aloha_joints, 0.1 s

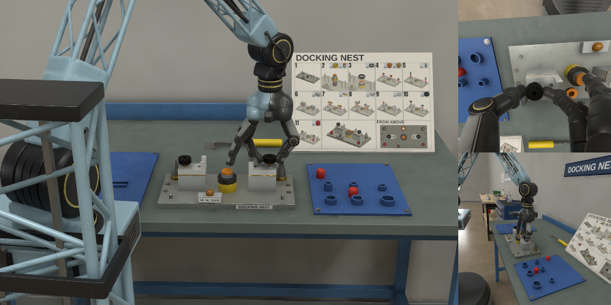R joints 20 27 -19 111 12 43 -135, 550 -351 102, 0 0 -100, 1 100 0, 27, tips 0 -27 175, 30 95 176, 0 24 178, -30 95 176. Torso joints 479. Base. Camera -911 -462 750, 91 13 -40, 14 -99 -1
[0.356, 0.478, -0.327, 1.943, 0.212, 0.751, -2.362, 0.18, 0.000, -0.027, 0.175, 0.030, 0.095, 0.176, 0.000, 0.024, 0.178, -0.030, 0.095, 0.176, 0.479, 0.000, 0.000, 0.000]

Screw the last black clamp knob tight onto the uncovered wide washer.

[0.281, 0.492, -0.422, 1.942, 0.278, 0.763, -1.991, 0.08, 0.000, -0.014, 0.171, 0.030, 0.095, 0.177, 0.000, 0.004, 0.171, -0.030, 0.095, 0.177, 0.479, 0.000, 0.000, 0.000]
